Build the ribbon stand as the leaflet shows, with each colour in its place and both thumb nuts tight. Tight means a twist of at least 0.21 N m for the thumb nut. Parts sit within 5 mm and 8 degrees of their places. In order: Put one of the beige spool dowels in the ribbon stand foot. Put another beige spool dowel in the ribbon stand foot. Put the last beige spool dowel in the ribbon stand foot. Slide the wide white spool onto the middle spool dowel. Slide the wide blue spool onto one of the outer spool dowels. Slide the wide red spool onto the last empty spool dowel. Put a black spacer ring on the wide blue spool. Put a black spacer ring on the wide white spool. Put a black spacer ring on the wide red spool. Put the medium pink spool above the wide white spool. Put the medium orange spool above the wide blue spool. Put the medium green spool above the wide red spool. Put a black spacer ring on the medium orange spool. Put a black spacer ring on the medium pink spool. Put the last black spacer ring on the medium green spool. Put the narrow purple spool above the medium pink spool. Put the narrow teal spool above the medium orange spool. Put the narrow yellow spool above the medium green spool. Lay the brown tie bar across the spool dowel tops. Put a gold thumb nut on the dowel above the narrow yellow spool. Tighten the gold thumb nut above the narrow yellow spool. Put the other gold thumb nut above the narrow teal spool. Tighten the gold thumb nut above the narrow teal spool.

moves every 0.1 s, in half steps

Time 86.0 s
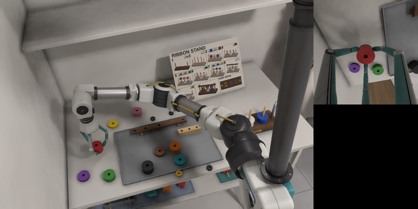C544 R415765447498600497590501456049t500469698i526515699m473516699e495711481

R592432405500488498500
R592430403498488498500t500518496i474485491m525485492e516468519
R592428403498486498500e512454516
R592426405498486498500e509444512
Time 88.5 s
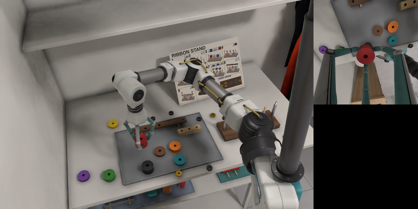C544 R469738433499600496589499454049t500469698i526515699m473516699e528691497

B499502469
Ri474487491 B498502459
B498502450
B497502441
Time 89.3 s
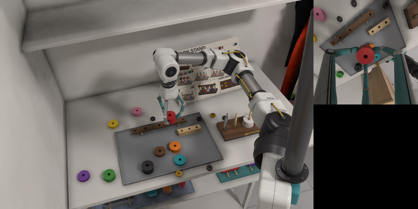C544 R503738467497600497568500427049t500469698i525516699m473516699e576691507

B496504417
B496504417
B496504418
B496504419
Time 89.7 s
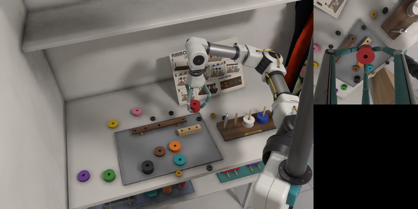C544 R532738483497600498548500412049t500469698i525516699m473516699e612691504

B496503422
B497503427
B497503434
B497503441
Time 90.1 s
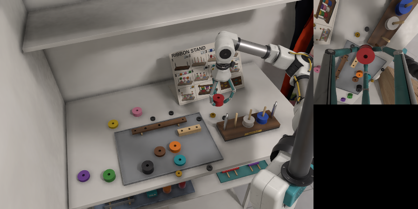C544 R560738491496600498529500404049t500469698i525516699m473516699e643691494

B497503448
B498502457
B499501467
B499501477
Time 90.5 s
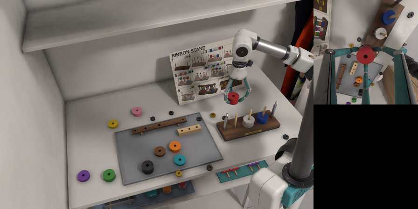C544 R575738492496600499518500402049t500469698i525516699m473516699e660691485

B499501487
hold
hold
hold
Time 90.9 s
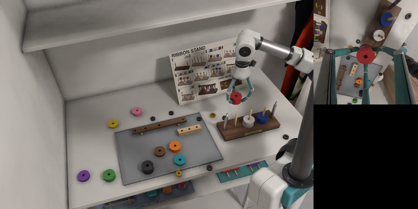C544 R577738492496600499516500401049t500469698i525516699m473516699e663691483

hold
Rt500517496i475485491m526485491
hold
hold
R494502476500498500500
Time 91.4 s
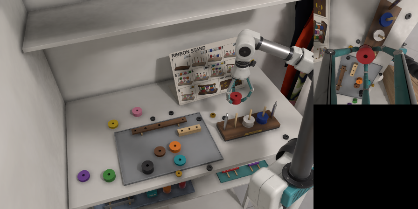C544 R577738492496600499516500401049t500469698i526515699m473516699e663691483

R487508453500496500500
R478512433500492500500t500518496i473486491m526485491
R474512423500490500500
R475512428
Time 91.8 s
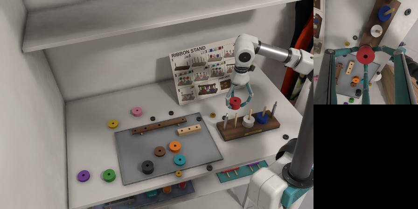C544 R575740484496600499520500402049t500469698i525516699m473516699e662692484

R480510439500494500500
R484506457
R489504470
Rt500517496i475486491
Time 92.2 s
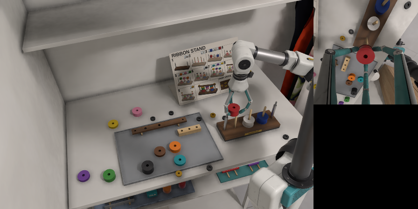C544 R572742476496600499522500403049t500469698i525516699m473516699e659692485

R497500489
hold
hold
Rt500518496i474486491m526484491
hold
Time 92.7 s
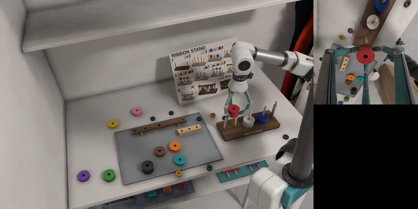C544 R572742475496600499522500403049t500469698i525515699m473516699e659693485

hold
R511498505
R523498514
R532500520
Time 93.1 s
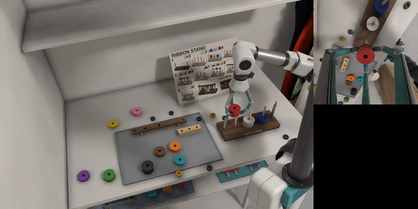C544 R574742476496600499522500403049t500469698i525515699m473516699e660693484

R532504520
R525510515
R516514508
R510518502
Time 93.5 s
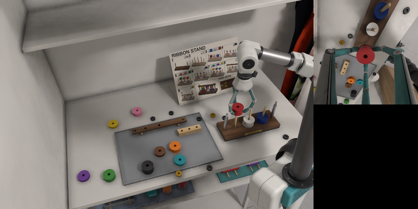C544 R578744479496600499522500403049t500469698i525515699m473516699e665694482

R504520499
R500520498
R499516498
hold
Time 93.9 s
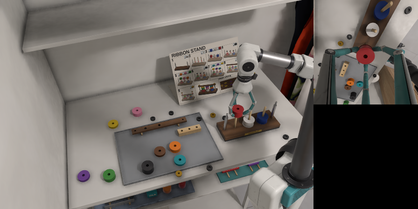C544 R578748479496600499522500403049t500469698i525515699m473516699e666695482

R499504496
hold
hold
hold
R498516500
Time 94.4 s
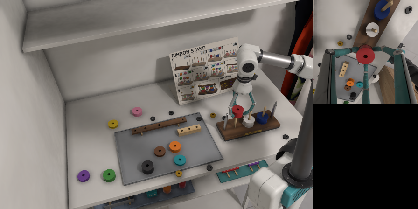C544 R578748479496600499522500403049t500469698i525515699m473516699e667696482

R498538500
R500562500
R500576500e516522492
R500586498e516524492
